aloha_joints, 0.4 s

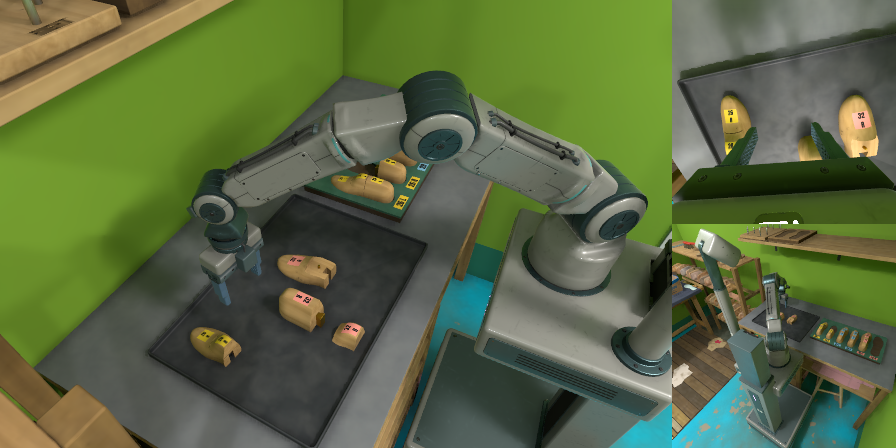R joints -38 53 -15 71 13 59 31, 612 316 91, 0 -1 -100, -15 -99 1, 76. Torso joints 516. Base. Camera 202 727 802, 31 -63 -71, -90 -44 0
[-0.662, 0.920, -0.255, 1.234, 0.234, 1.023, 0.533, 0.69, 0.516, 0.000, 0.000, 0.000]

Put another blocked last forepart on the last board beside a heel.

[-0.735, 1.069, -0.245, 0.952, 0.240, 1.143, 0.681, 0.69, 0.516, 0.000, 0.000, 0.000]
